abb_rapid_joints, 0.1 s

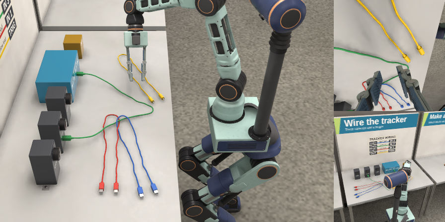R joints 23 14 -9 101 29 86 -133, 411 -78 955, -2 54 -84, -100 -6 -1, 36. Torso joints 191. Base. Camera 365 1360 1988, -4 -76 -65, -100 4 2
MoveAbsJ [22.9,13.9,-9.0,101.2,28.7,85.8,-133.4], vmax, fine, tool0;
g_MoveTo 36.1;
Set_torso [191.2];
Set_base [0.0,0.0,0.0];

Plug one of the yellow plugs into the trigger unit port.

MoveAbsJ [22.0,13.8,-6.8,103.0,23.6,88.4,-142.7], vmax, fine, tool0;
